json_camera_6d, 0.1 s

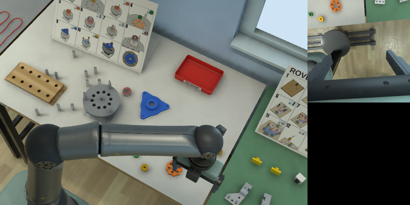R 114 205 1199, -3 52 86, 86 45 -24, 110. Base. Camera 2303, 3 -52 -86
{"arm": {"position": [0.114, 0.205, 1.199], "rotation": [0.506, -0.730, 0.460, 0.862, 0.449, -0.236], "gripper": 0.110}, "base": [0.000, 0.000, 0.000]}

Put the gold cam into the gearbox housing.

{"arm": {"position": [0.113, 0.200, 1.194], "rotation": [0.506, -0.730, 0.460, 0.862, 0.449, -0.236], "gripper": 0.070}, "base": [0.000, 0.000, 0.000]}
